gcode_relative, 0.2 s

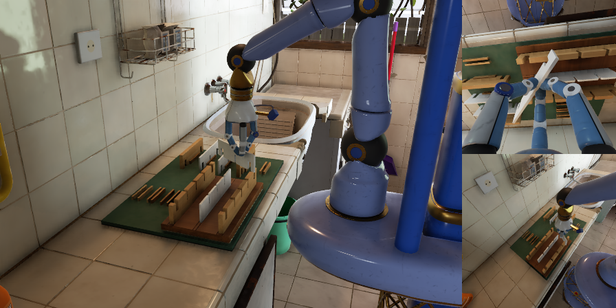R 378 4 150, -1 -1 -100, 59 81 -1, 0, tips 0 -10 146, 6 5 144, -4 5 145. Base. Camera 46 1035 592, 31 -87 -38, -94 -33 0

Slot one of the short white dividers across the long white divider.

G91 G1 X3.1 Y30.1 Z0.7 A0.0 B-0.4 C8.4 S29.7
